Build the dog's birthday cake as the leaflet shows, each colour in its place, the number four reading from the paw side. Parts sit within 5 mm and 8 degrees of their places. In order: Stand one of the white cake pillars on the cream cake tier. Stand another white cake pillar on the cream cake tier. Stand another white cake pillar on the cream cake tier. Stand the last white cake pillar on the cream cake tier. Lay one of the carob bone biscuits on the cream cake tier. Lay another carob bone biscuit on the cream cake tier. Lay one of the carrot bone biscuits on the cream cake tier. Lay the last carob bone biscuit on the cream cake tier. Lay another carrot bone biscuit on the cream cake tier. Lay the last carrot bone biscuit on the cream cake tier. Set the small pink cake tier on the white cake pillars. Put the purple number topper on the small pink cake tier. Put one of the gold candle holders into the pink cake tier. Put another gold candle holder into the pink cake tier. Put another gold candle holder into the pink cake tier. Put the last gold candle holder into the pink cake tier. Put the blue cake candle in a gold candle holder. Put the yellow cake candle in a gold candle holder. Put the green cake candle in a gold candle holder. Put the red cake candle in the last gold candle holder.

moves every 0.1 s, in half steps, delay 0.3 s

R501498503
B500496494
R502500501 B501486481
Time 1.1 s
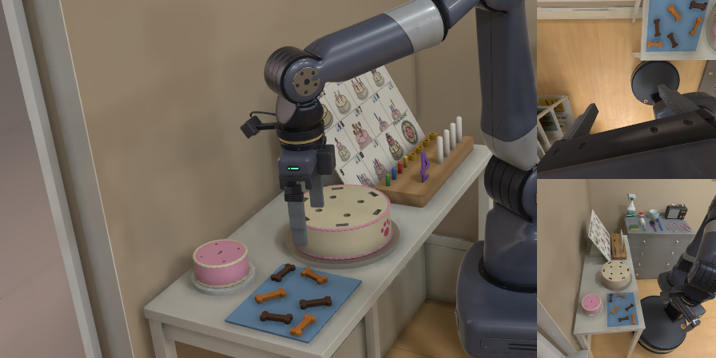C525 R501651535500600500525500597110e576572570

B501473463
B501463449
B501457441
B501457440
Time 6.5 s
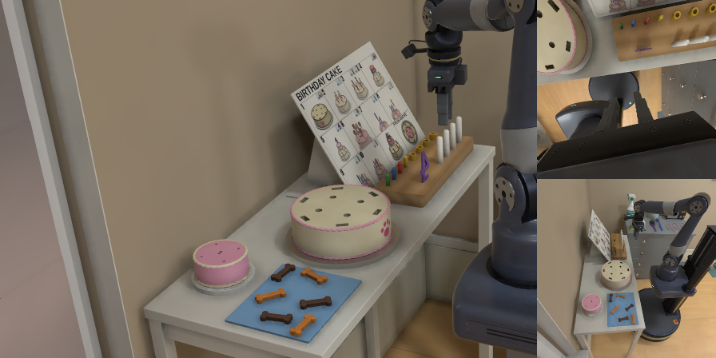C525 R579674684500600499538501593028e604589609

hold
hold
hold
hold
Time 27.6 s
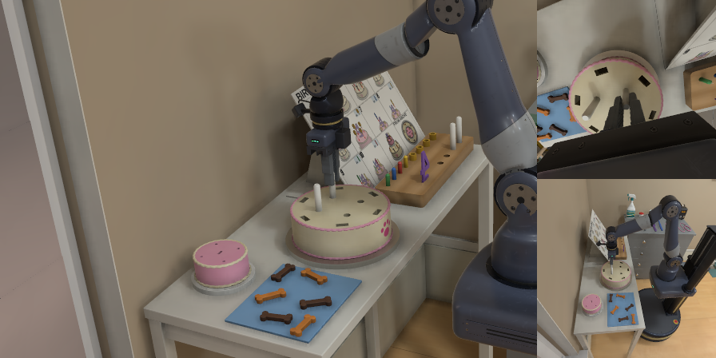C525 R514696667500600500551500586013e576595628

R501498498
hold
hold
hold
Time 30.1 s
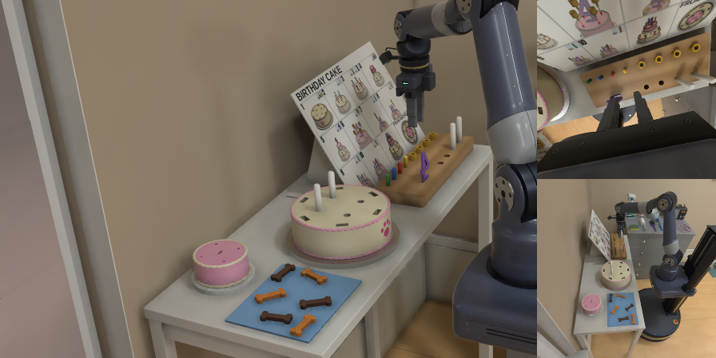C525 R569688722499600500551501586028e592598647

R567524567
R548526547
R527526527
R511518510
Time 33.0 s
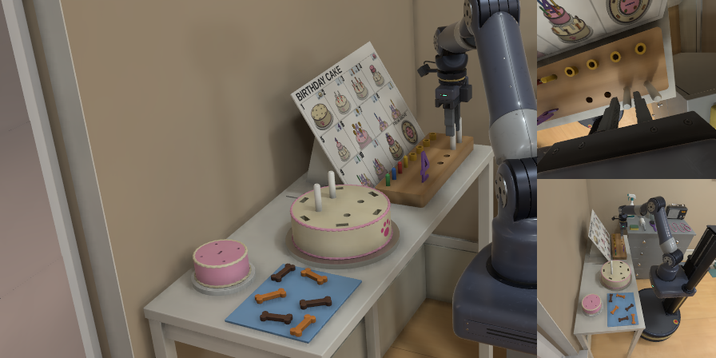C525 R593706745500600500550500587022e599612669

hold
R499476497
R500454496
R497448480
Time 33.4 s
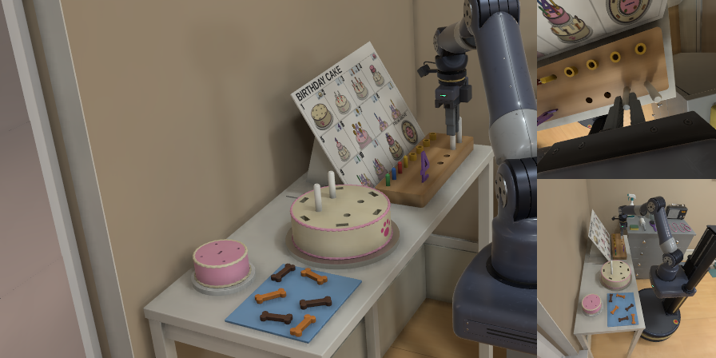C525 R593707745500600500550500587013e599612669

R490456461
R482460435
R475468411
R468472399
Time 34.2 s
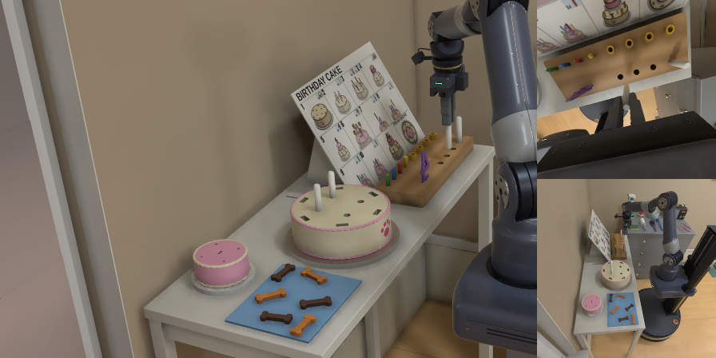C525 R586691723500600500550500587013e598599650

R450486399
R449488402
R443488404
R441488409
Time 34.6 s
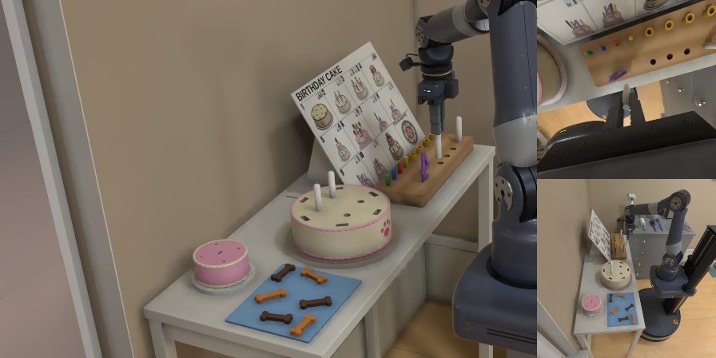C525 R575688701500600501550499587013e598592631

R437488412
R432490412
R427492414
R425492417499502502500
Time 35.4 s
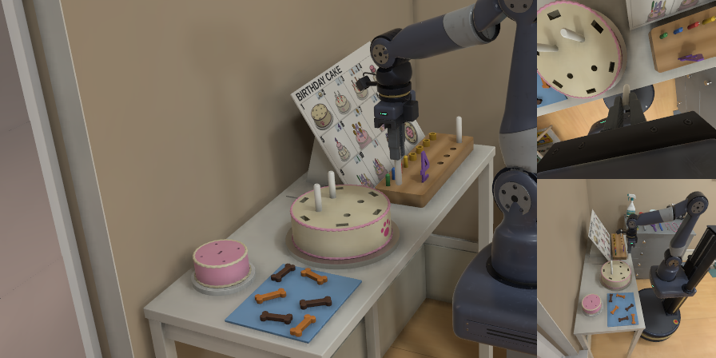C525 R547683662500600501551499586013e603589610

R414504448
R430510465
R450514479
R475514492
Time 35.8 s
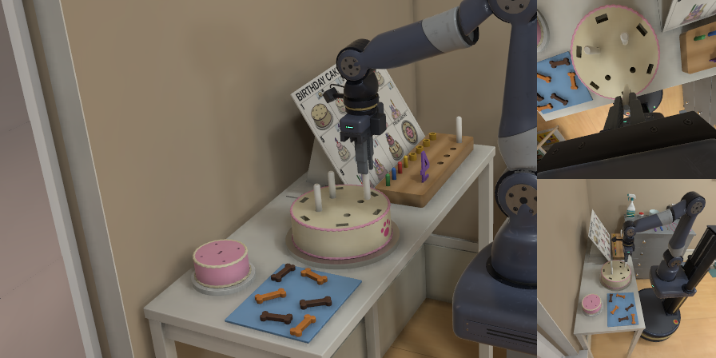C525 R529683648500600501551499586013e598589612

R492512498
hold
hold
hold
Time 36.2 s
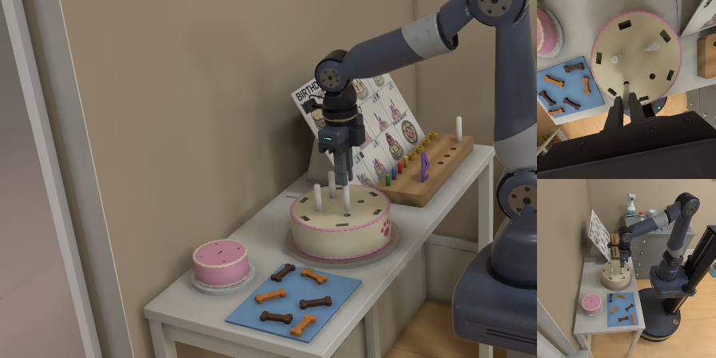C525 R520686644500600500551500586013e590590615

hold
hold
R501500503
hold
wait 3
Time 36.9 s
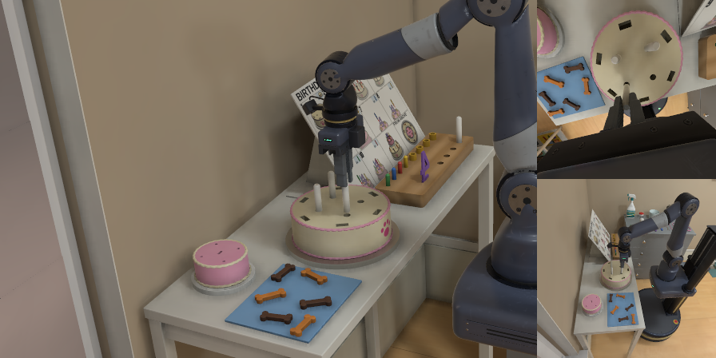C525 R520687644500600500551500586013e590590615

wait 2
R501502503
R499506502498500499500
R500510500
R502512501
R502516501
R502522501
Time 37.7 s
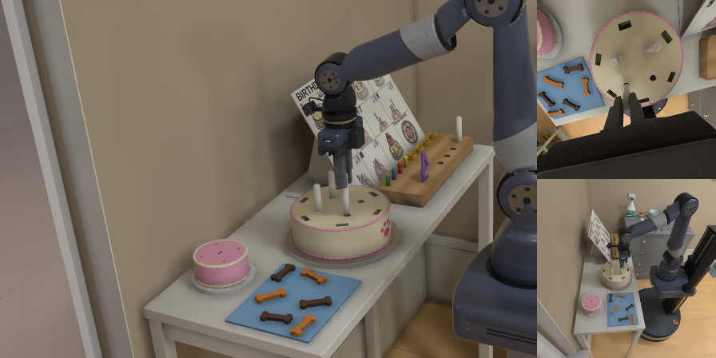C525 R520688645500600499551500586013e589590616

R502526501
R502526501
R500522500
R500514500
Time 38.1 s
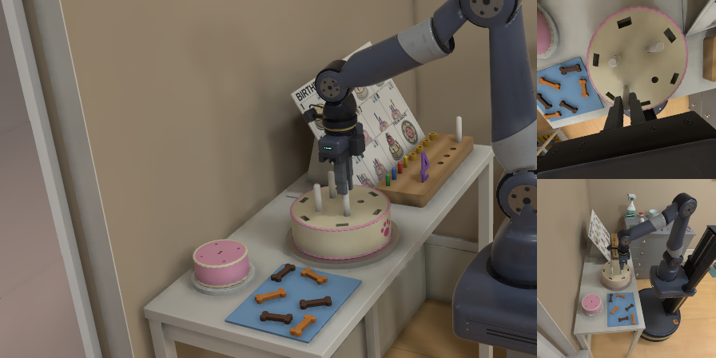C525 R520691645500600499551500586013e587591616

R502506501
hold
hold
hold
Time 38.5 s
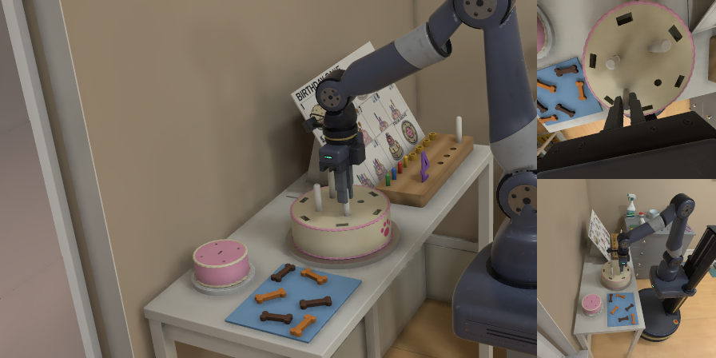C525 R520696645500600499551500586013e585591617

R500500500500500500510
hold
hold
hold
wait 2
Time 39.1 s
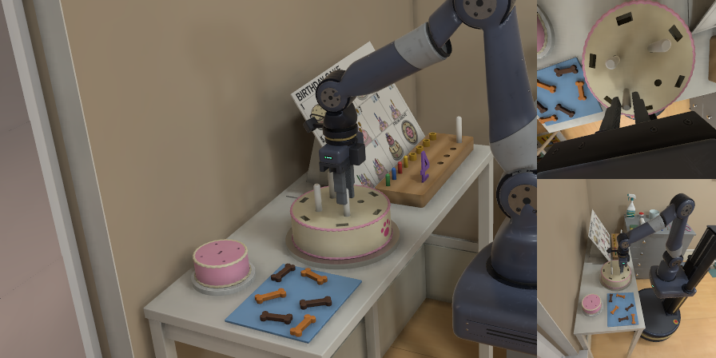C525 R520696645500600499551501586023e585591617

R502478501
R503458504
R510456512
R519468525500500500505
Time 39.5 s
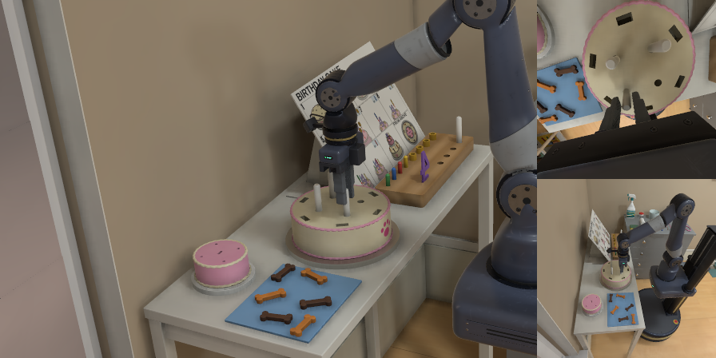C525 R520696645500600499551500586023e585591617

R536480549
R550488570
R560492582
R563496588
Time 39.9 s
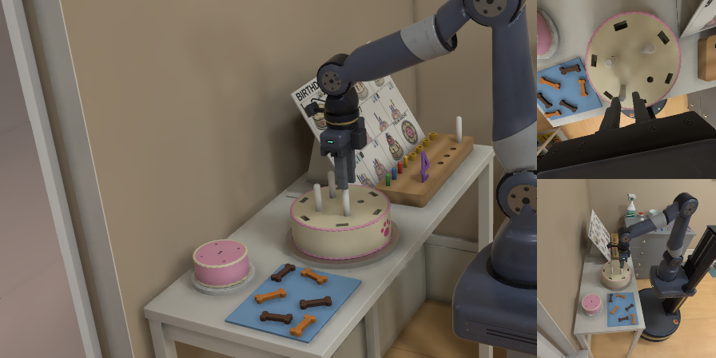C525 R521688647500600499551501586026e590590616

R564498591
R564500591
R566500592
R564502591
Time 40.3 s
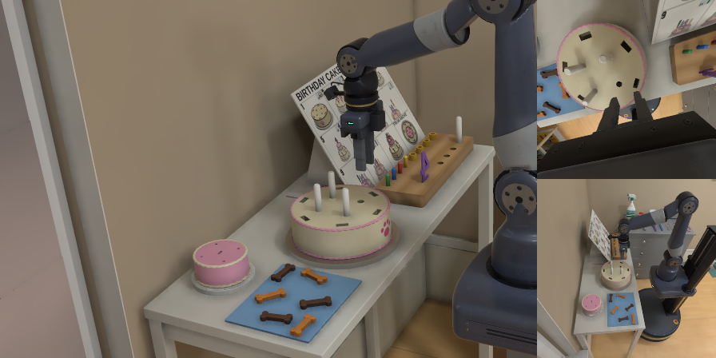C525 R534686664500600499551501586028e593590618

R563502588
R562502590
R562504590
R562506590
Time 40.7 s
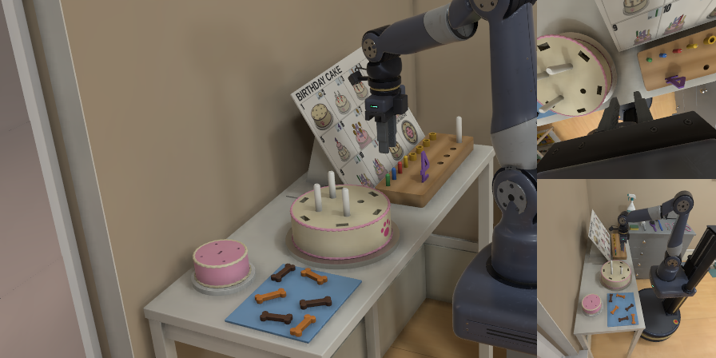C525 R548686684499600499551501586028e593591623

R564506591
R562506590
R561508592
R562510590
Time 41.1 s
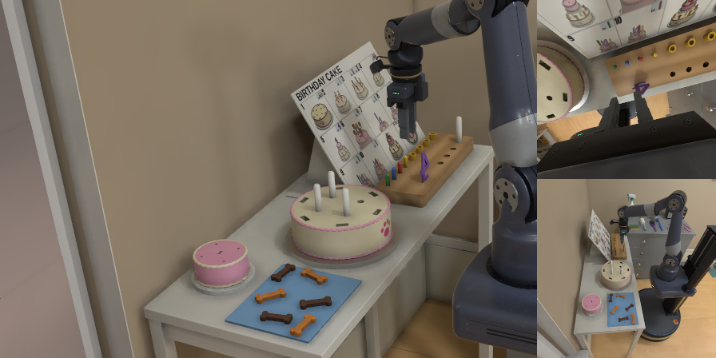C525 R561687703500600499551501586028e593593634

R564510591
R563510588
R561512587503500499500
R561514587
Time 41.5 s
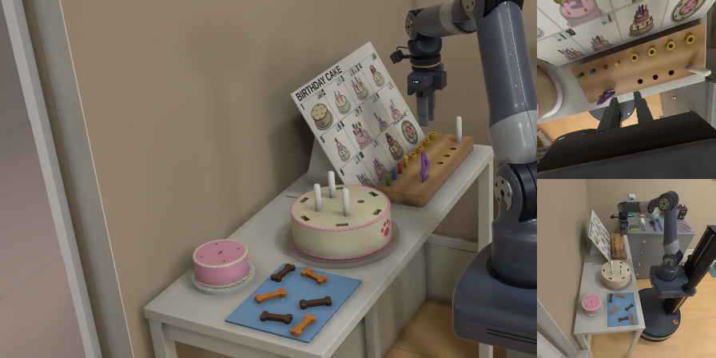C525 R575688723500600499551501586028e595598647

R559518583
R554522575
R538524553
R523524534
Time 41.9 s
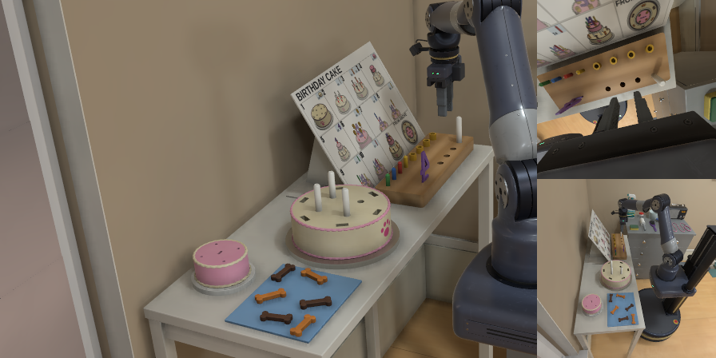C525 R589691742500600499551501586028e598606663

R511518514
R503512504
hold
R499500497
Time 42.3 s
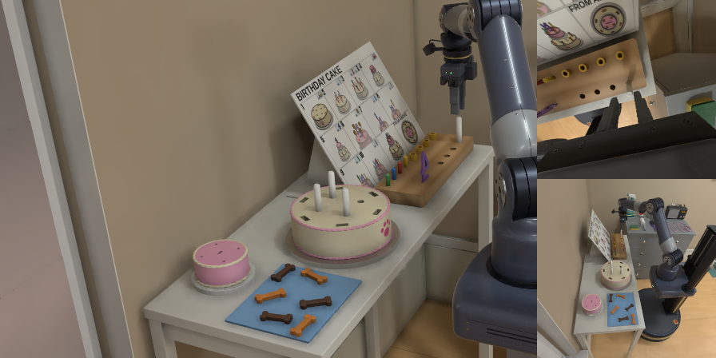C525 R598696755500600499551501586028e601615673

hold
hold
hold
hold
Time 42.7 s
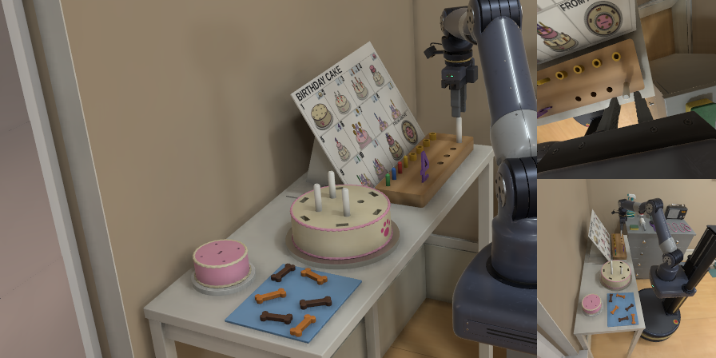C525 R598698755500600500551500586028e602616674

hold
R500498496
R498498495
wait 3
R500518500500498500500
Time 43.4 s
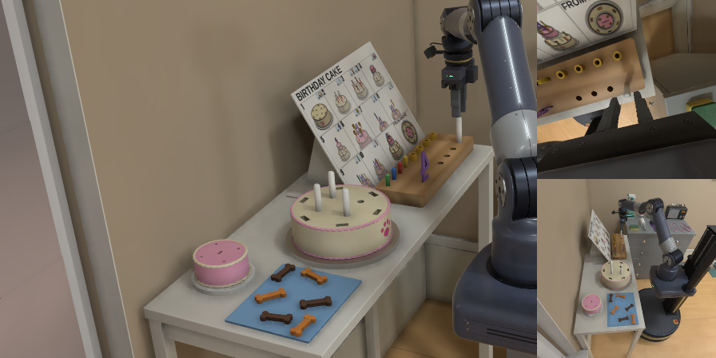C525 R598698755500600500551500586028e602616674

R500536500
R500536500
R499524497
R499516497
R501508498500500500483
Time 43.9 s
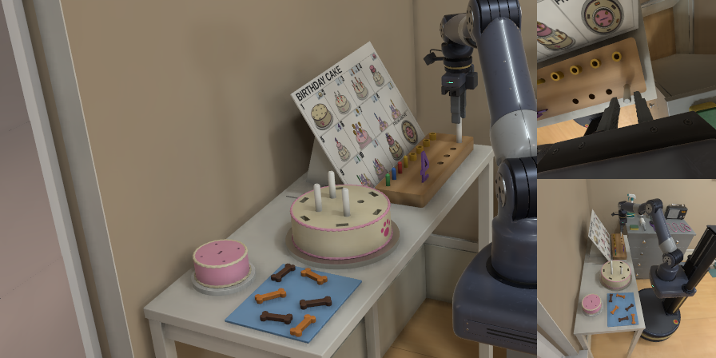C525 R598703755500600500550500587028e601617675

R501504498
R500502500
hold
hold
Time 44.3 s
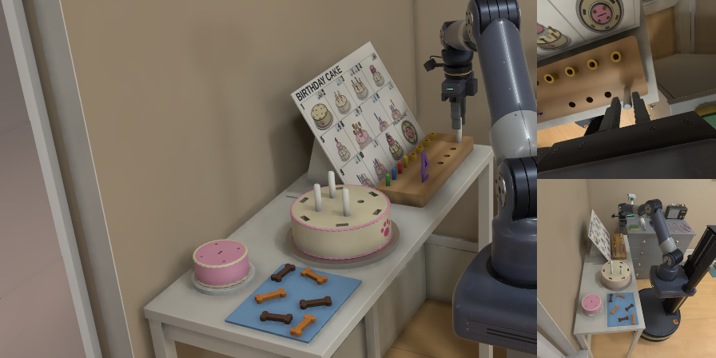C525 R598706755500600500550500587019e601618676

R501478498
R499454497
R493434487
R483426476
R469428455
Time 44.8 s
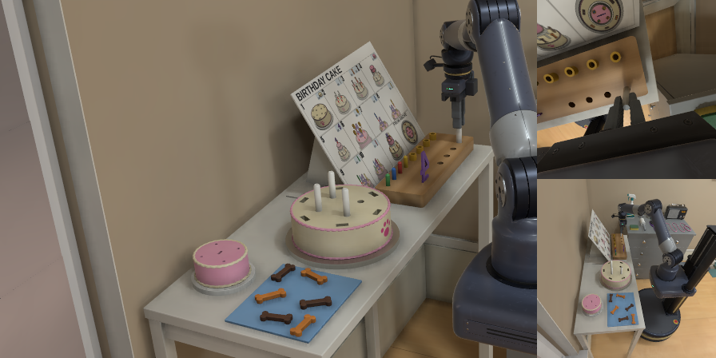C525 R598706755500600499550500587013e601618676

R456438435
R446452421
R441464417
R441474417
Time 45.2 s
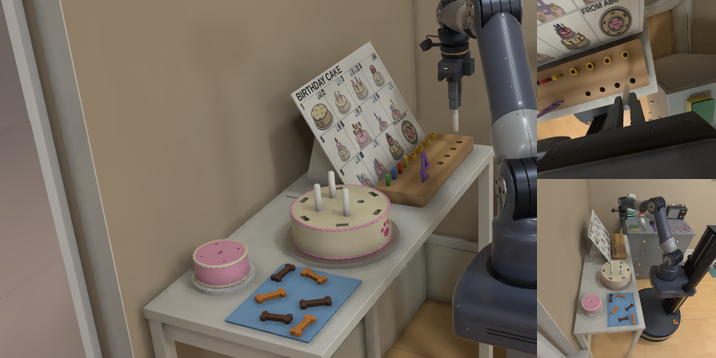C525 R596692752500600500550500587013e600611668

R441478417
R440482414
R440486411
R439490413
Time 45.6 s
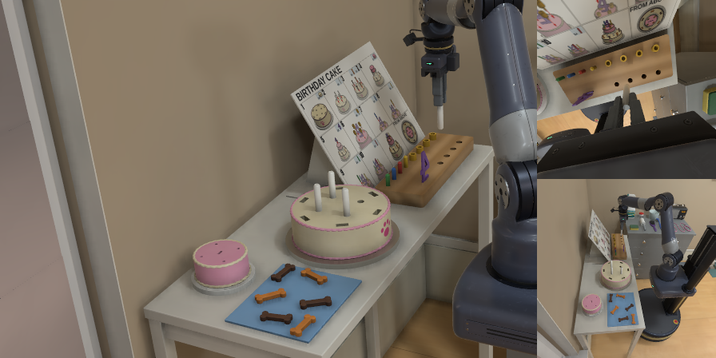C525 R582682733500600500550500587013e596600653

R437492412
R437496412
R438498415500502500500
R437500412
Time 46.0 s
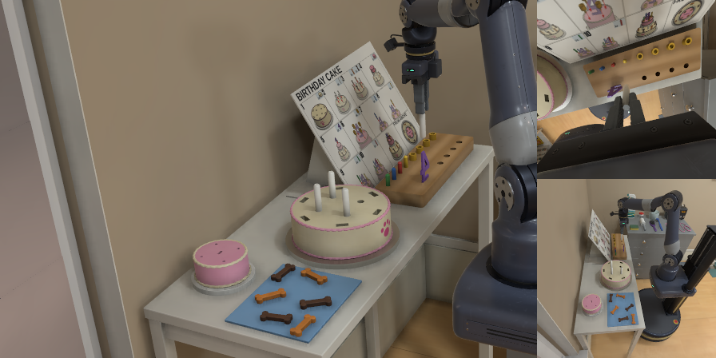C525 R570679716500600500550500587013e594594638

R440502411
R440504414
R440506416
R438510415
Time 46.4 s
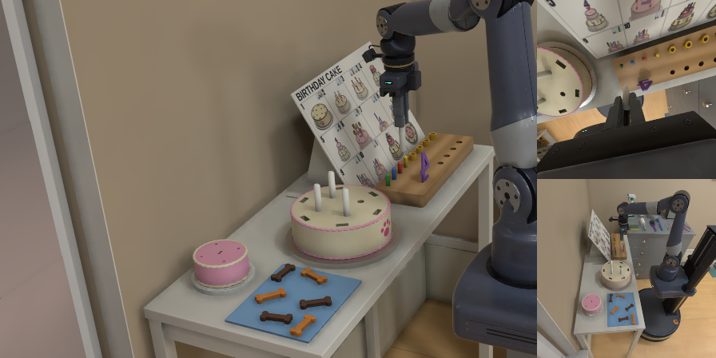C525 R554679695501600501551499586013e594591626

R440512416497500501500
R440514418
R445516427
R462518447
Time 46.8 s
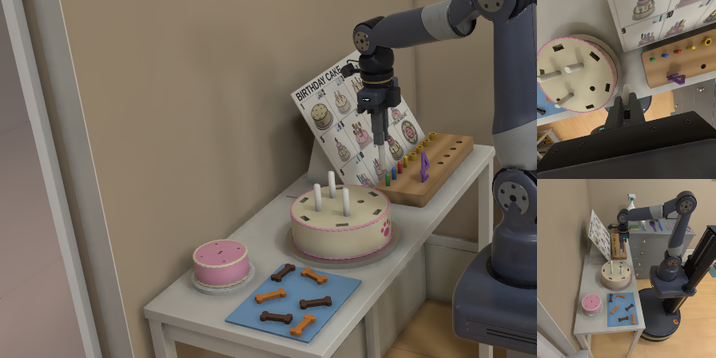C525 R541680676501600501551499586013e595590619

R478518469
R489516486
R497512496
hold
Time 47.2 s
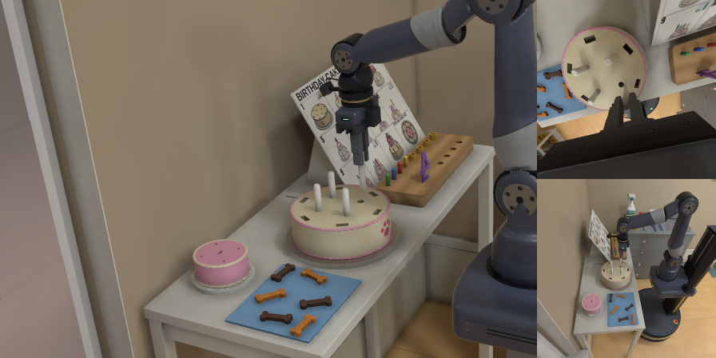C525 R529684661501600500551499586013e592590617

hold
hold
hold
R502500501
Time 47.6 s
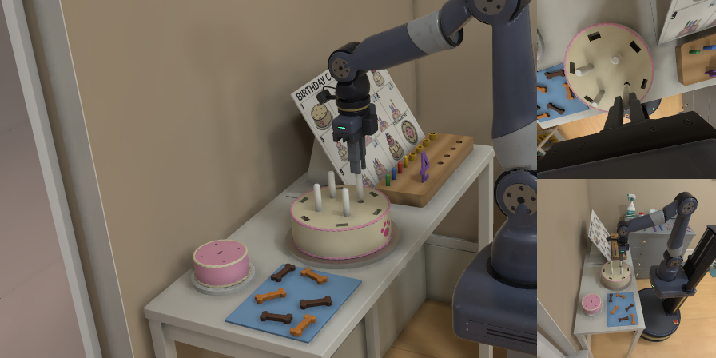C525 R528687659501600500551500586013e591590618

R503500504
hold
hold
hold
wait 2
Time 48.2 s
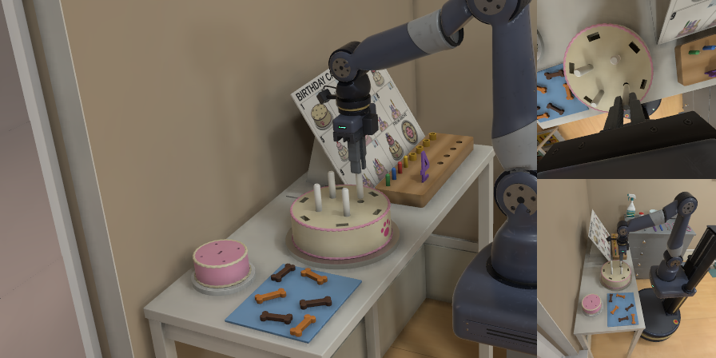C525 R528687659501600500551500586013e591590618

hold
R500504500
R501508498
R503510499
R502510501
R502516501
R503522499
R502526501
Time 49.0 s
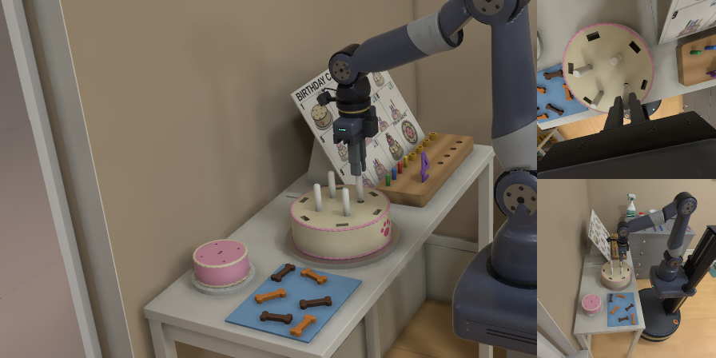C525 R528688659500600500551500586013e591590618

R500526500
R500522500
R502514501
R502506501
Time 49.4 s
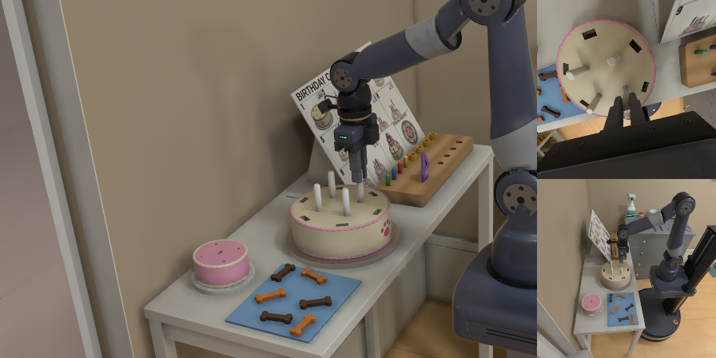C525 R528693659501600500551500586013e589591619

hold
hold
R500500500501500503510
hold
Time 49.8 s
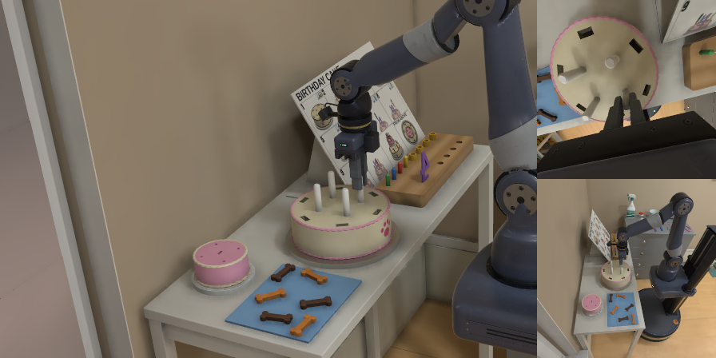C525 R528696659501600500551500586013e587591620

R502500501500500500500
hold
hold
hold
R500478500
